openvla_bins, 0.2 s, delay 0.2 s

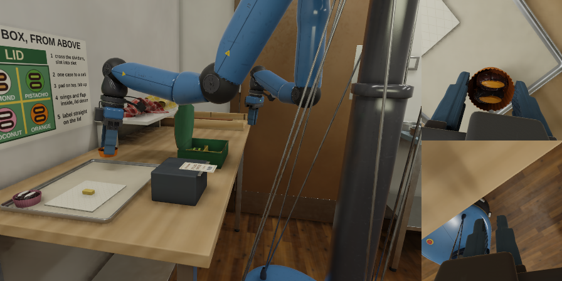R 195 -87 1268, -9 95 29, 58 -18 79, 14. L -306 21 794, -18 97 16, -48 -23 85, 54. Base. Camera 1100, 3 -97 -24

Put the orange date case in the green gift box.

128 128 128 128 128 128 39 151 125 110 127 151 134 142 128 128 128
